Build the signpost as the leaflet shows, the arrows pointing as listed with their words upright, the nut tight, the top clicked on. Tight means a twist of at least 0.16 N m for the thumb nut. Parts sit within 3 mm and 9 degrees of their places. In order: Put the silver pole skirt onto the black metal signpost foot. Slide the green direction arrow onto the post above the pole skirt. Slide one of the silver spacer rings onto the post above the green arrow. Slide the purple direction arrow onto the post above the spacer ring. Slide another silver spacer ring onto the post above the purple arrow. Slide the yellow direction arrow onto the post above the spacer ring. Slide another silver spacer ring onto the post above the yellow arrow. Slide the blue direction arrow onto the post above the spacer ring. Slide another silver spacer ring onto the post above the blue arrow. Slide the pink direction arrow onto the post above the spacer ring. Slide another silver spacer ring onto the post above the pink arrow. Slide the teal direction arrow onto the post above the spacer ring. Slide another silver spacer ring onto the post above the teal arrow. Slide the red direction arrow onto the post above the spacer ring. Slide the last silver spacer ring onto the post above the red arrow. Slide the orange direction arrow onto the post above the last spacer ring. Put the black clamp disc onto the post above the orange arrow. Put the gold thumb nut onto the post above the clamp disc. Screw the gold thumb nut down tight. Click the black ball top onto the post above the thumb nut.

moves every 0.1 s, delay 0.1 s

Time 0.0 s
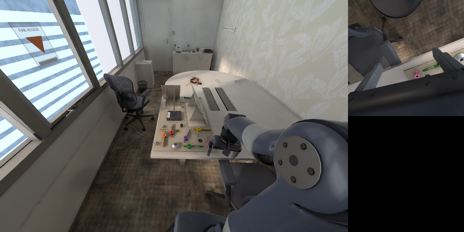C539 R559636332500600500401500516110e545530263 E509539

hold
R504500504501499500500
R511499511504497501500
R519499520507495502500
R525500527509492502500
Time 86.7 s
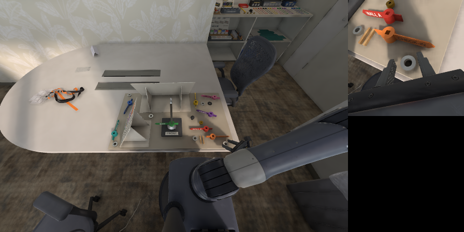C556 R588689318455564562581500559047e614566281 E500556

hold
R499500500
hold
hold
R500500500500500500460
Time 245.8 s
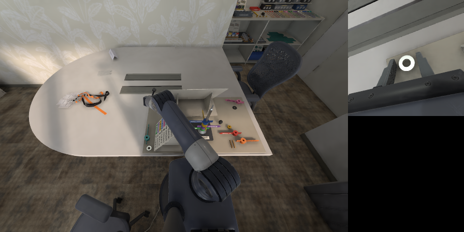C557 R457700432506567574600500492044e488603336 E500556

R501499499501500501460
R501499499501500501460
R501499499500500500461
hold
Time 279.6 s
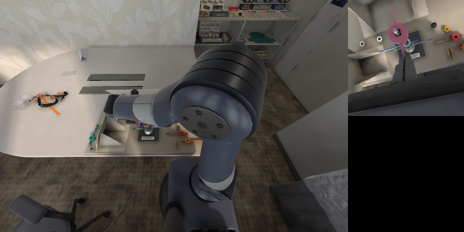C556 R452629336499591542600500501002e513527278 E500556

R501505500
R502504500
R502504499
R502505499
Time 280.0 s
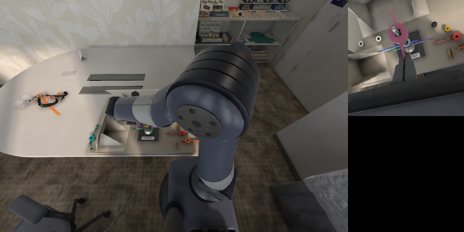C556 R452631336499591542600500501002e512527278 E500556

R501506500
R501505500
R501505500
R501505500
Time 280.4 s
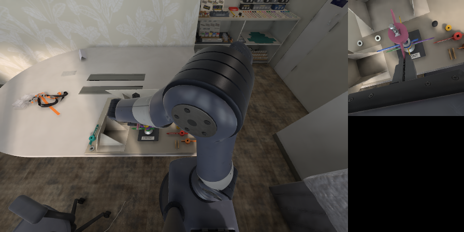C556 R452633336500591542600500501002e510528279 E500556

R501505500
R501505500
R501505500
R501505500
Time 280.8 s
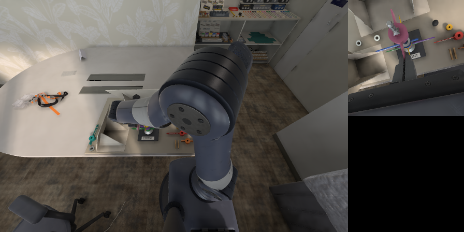C556 R452636336500591542600500500002e509528280 E500556

R501505499
R501505499
R501505500
R501505500
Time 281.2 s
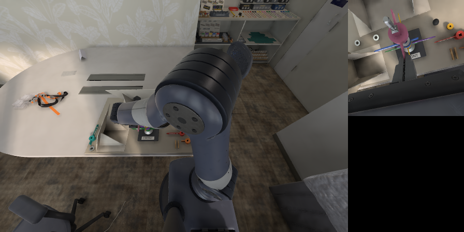C556 R452638336500591542600500500002e507529281 E500556

R501505500
R501505500
R501505500
R501505500
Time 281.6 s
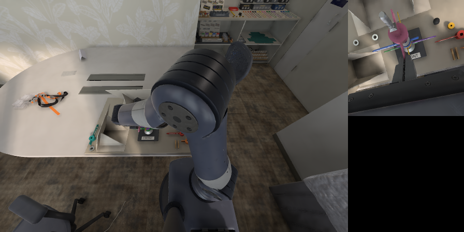C556 R452641336500591542600500500002e506530282 E500556

R501505500
R501505499
R501505499
R501505500
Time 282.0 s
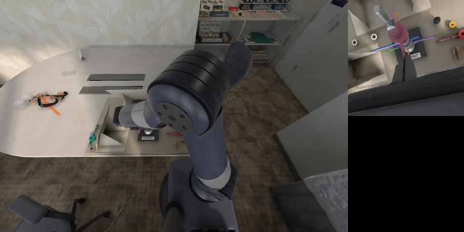C556 R452643336500591542600500500002e504530282 E500556

R501506500
R501506500
R501505499
R501505499
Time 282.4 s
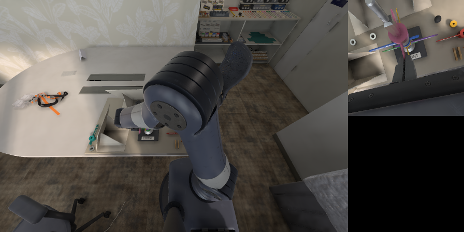C556 R452646336500591542600500500002e503531283 E500556

R501505500
R501505500
R501505500
R501505500
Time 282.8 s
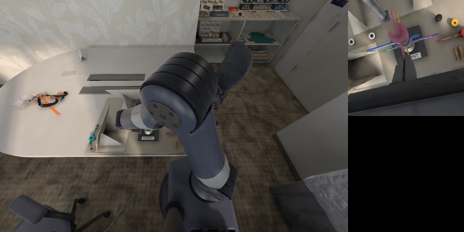C556 R452649336500591542600500500002e501532284 E500556

R501505500
R501504499
R501504499
R501505500
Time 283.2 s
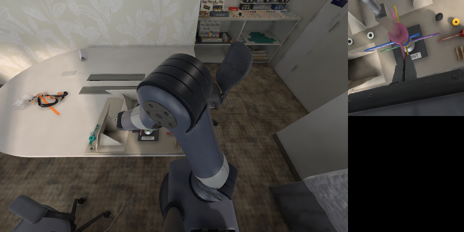C556 R454653334500591542600500500002e501535283 E500556

R501505500
R501505500
R501505500
R501505500
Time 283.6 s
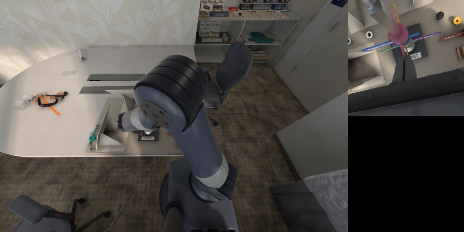C556 R454656334500591542600500500002e500536284 E500556

R501505500
R501504499
R501503499
hold
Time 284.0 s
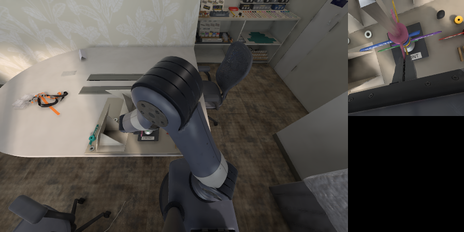C556 R454658334500591542600500500002e498537284 E500556

R501501500499500500500
hold
hold
R501499500500500500500
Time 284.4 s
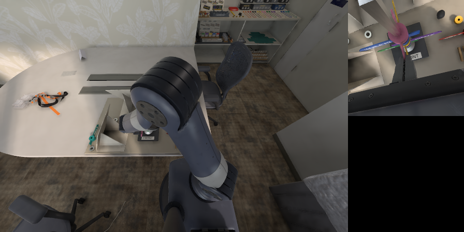C556 R452656336500591542600500500002e497535287 E500556

hold
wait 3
R501500500500500500516
hold
hold
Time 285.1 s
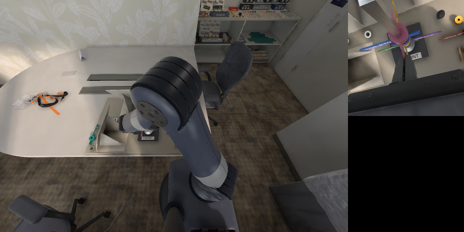C556 R452656336500591542600500500011e497535287 E500556

hold
hold
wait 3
R501493497
R501486495
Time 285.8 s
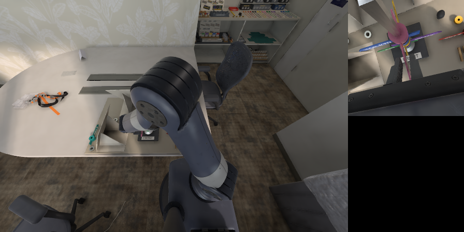C556 R454657334500591542600500500018e499537284 E500556

R501477493500501500500
R501470492500502500504
R502462493501506499500
R503456495503511499506
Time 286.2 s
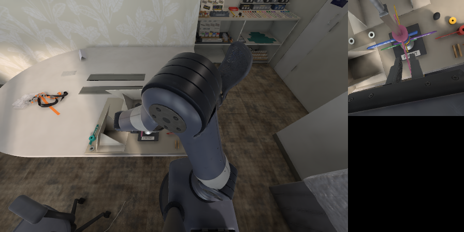C556 R454644331502590543600499495022e506532278 E500556

R503454496503514499500
R503457498503516499506
R502463499503515499500
R502469499503512500506
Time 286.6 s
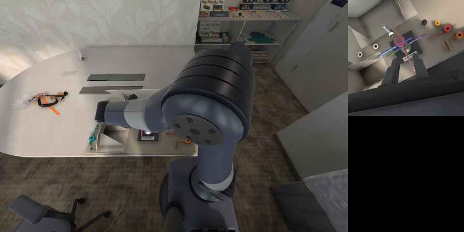C556 R453624332513588545597499474031e511527276 E500556

R503474499502510500500
R503479499501508500507
R501485500501506500500
R501490500501504500500
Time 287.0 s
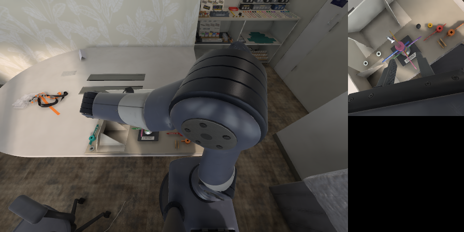C556 R453614331518587545593500462044e513526275 E500556

R502495500
hold
hold
hold
B500502500
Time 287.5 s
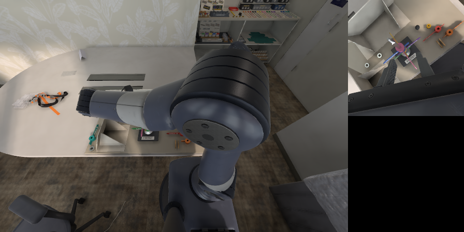C556 R454613331519587546592500461044e513526275 E500556

B500509500
B500519500
B500529500
R499500500 B500538500
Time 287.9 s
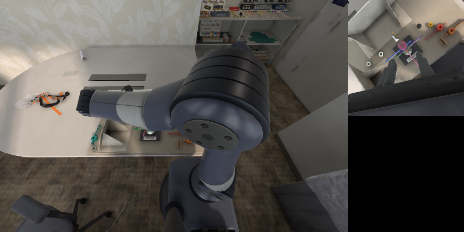C556 R449615328519587545592500460044e507528271 E500556

B500545500
B500552500
B501558500
B501564500
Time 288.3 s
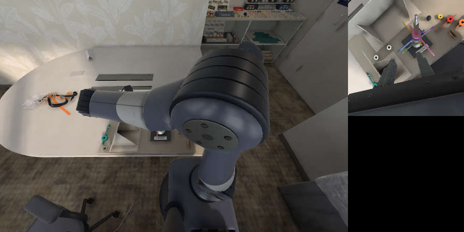C557 R450615330519587545592500460044e508529272 E500556

B500566501
B500568501
B500569500
B501567500
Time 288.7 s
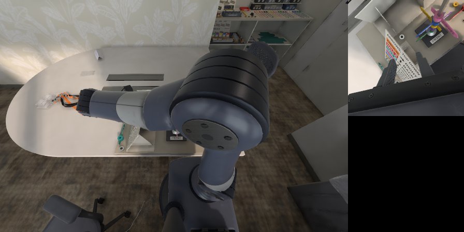C556 R451617329519587546592500461044e510530272 E500556

B501564500
B500560500
B500555500
B500548500
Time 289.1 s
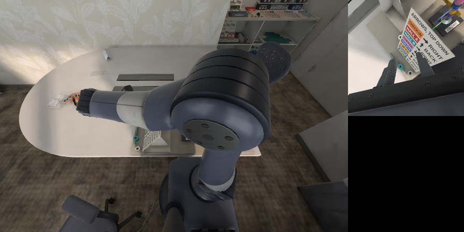C556 R448614331520587545592500460044e507527274 E500556

B500540500
B500532500
B500522501
B500513500
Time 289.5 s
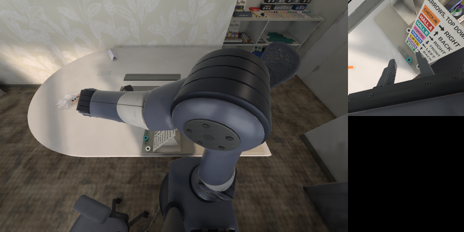C556 R453614330520587545592500460044e512527272 E500556

hold
hold
hold
hold
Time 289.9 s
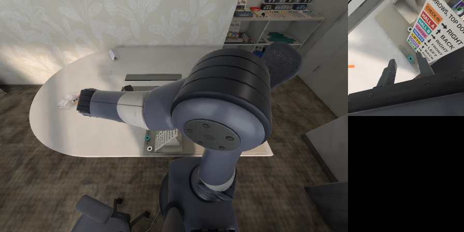C556 R449614328520587545592500460044e507526271 E500556

R501502503500502500500
R503505506500505500500
R504508510500508500500
R504510513500511500500
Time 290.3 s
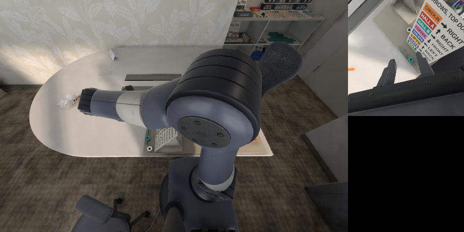C556 R449616331523587544589500454044e505527273 E500556

R505513516499514500500
R507516518499516500500
R507517520500516500500
R506516520501516500500
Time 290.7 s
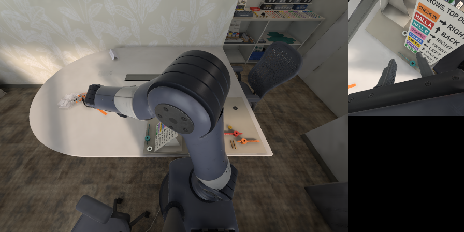C556 R451622338532587537576499435044e498531280 E500556

R506516519500516499500
R506516519500516499500
R506516519501517499500
R506516519501516499500
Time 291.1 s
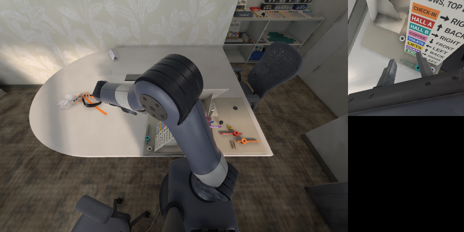C556 R454630347542587528557499418044e490538288 E500556

R506516519500516499500
R506516520501516499500
R505516520501516499500
R505516519501516498500
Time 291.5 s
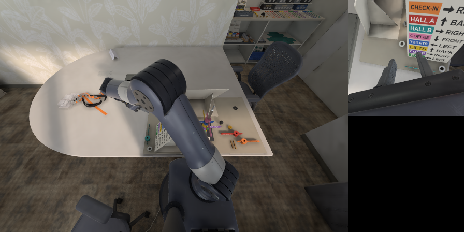C556 R456637356549586517536499407044e485546298 E500556

R506517519501516498500
R506517518501516498504
R507518518501516498500
R507520518501516498500
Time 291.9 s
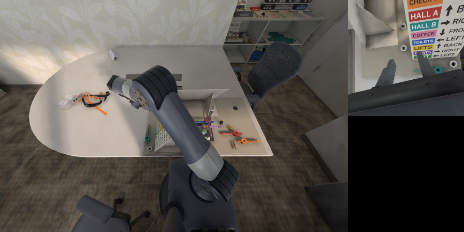C556 R458645364555584505512499401048e480556309 E500556

R507522518501516498497
R508525517500516498500
R509529515500516498500
R511531513500516498500
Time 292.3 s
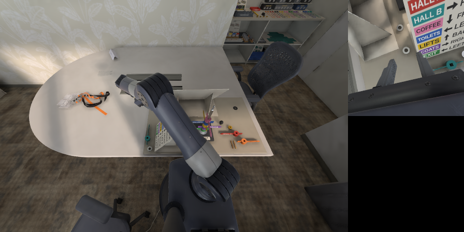C556 R461656371557582492487499401045e478570319 E500556

R512536512500516498500
R513539510500516498500
R515542507500516497500
R515540504500514498500
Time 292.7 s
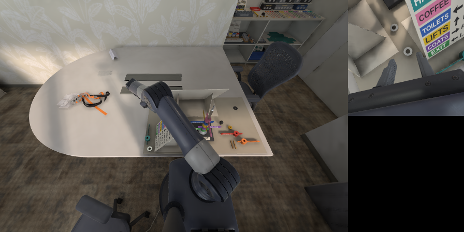C556 R466673376556579478464500407045e479587329 E500556

R515536499500512498500
R513529495500510499500
R511523494500508499500
R510518493500506500500
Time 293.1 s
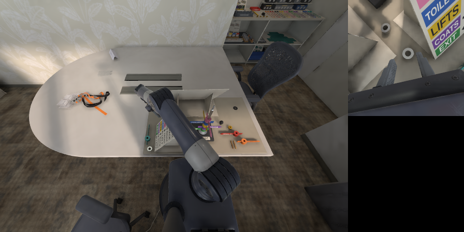C556 R472686375554578468449500414045e481597333 E500556

R508513494500504500500
R506508496
R503504498500501500500
hold
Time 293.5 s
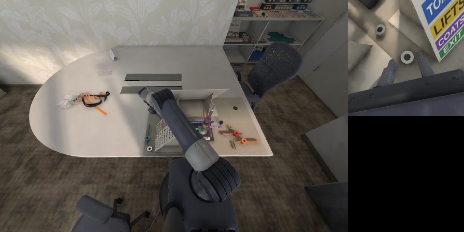C556 R474691373553578466446500416045e482598334 E500556

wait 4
R500499498
hold
hold
hold
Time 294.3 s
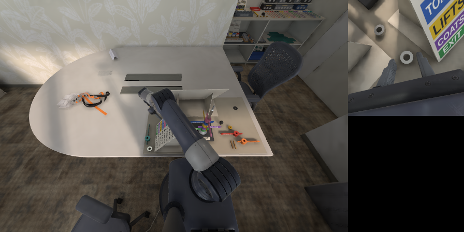C556 R474691373553578466446500416045e482598334 E500556

R501500499
R503502498
R504503498
R504503498
R504504497500500500503
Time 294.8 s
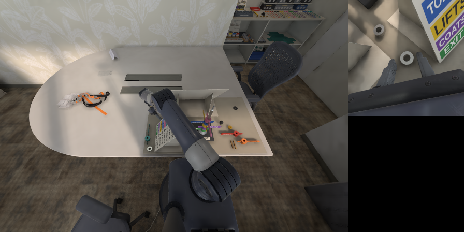C556 R475692372553578466446500416045e482598334 E500556

R504504497
R504504498500500500495
R504504498
R504504497
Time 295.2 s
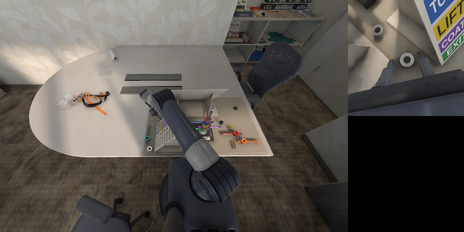C556 R476695372553578466446500416043e483599335 E500556

R503504497
R503504498
R504504498
R504504498
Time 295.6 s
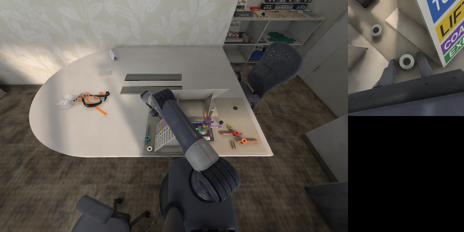C556 R477697371553577466446500416043e483599335 E500556

R504503498
R504503498
R503502498
hold
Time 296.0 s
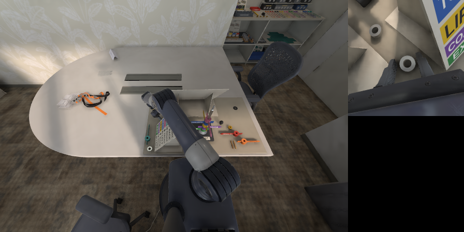C556 R479698370553577466446500416043e483599335 E500556

hold
R500499500500500501460
R501499499500500501460
R501499499500500500460
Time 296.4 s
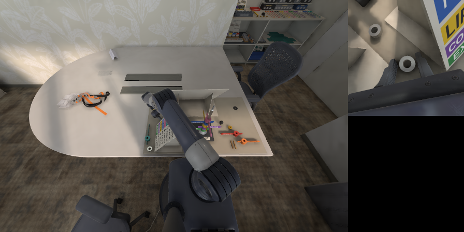C556 R479698370553578466446500416033e483599335 E500556

R501499499500500500490
R500500499500500500490
R501500499500500500490
hold
hold
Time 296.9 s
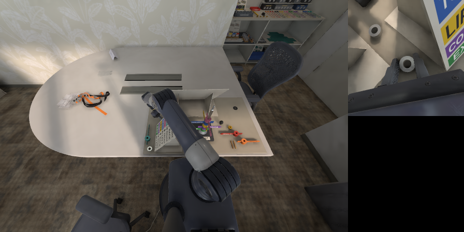C556 R478698370553578466446500416032e483599335 E500556

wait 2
R499493501
R496486503
R494477504500498500500
R492471504500496500500
R489463506500493500500
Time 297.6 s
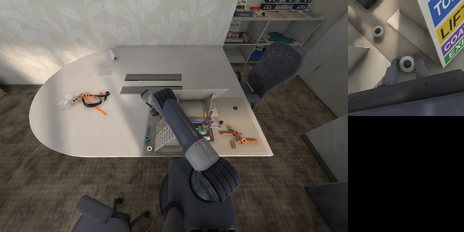C556 R476691372553578467447500415032e483595334 E500556

R488459506500491500500
R490456504500490500500
R495455503500490500500
R499453501500491500500
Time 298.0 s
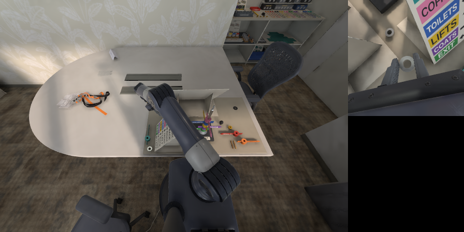C556 R472674374557578474459500409032e481584329 E500556

R503453500500492500500
R504453499500492500500
R505454499500492499500
R505455499500492499500
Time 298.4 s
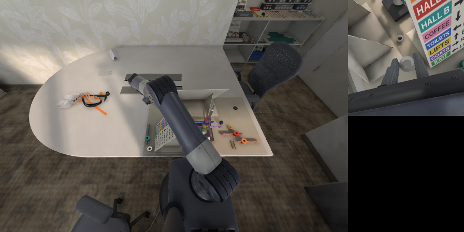C556 R472654375560578482471500404032e484570324 E500556

R505453499500492500500
R506454499500493500500
R508455498500492500500
R512457495500491500500
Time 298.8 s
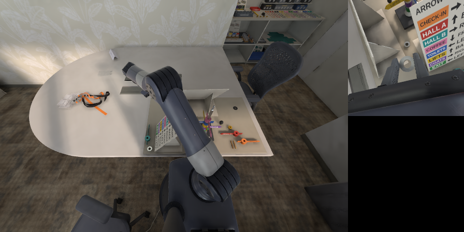C556 R474634375562578489482500402032e488558317 E500556

R518459492500491500500
R526467488500491500500
R532473485500490499500
R537480482500490499500
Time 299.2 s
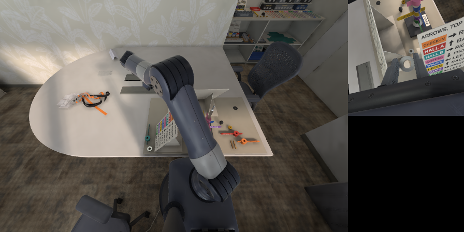C556 R483618371563578498497500400032e497544307 E500556

R540487481500491500500
R541492480500492500500
R540494480500492500500
R540494480500492500500
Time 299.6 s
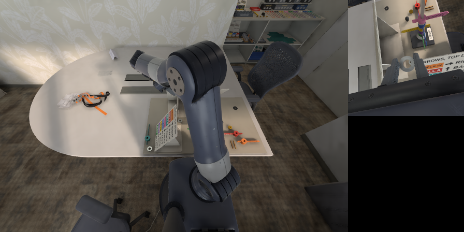C556 R500613363563578507511500401032e509532294 E500556

R540495481500493500500
R540495482500493500500
R541496482500493500500
R543496483500493500500
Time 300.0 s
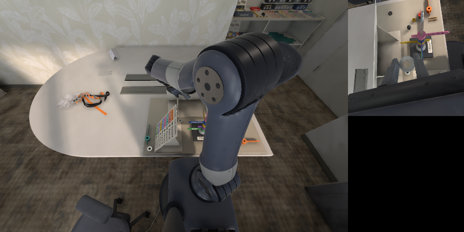C556 R517612355561578514522500403032e520526280 E500556

R544497485500494500500
R544499487500496500500
R543500489500497500500
R539501491500497499500
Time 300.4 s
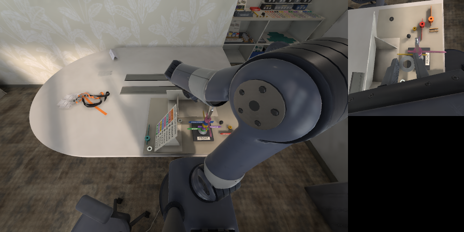C556 R536611349560578519530500405032e529523268 E500556

R534502492500498499500
R524506495
R516510497500499500500
R508511499
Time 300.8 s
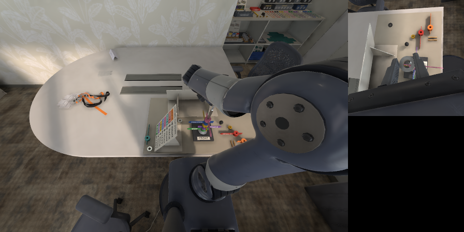C556 R549613346560578520533500405032e531523265 E500556

R502509500
R500505500
hold
hold
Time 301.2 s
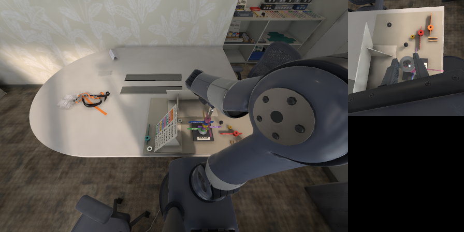C556 R550616346559578521533500406032e530523266 E500556

hold
R500502500
R500504500
R501505501
R501505501
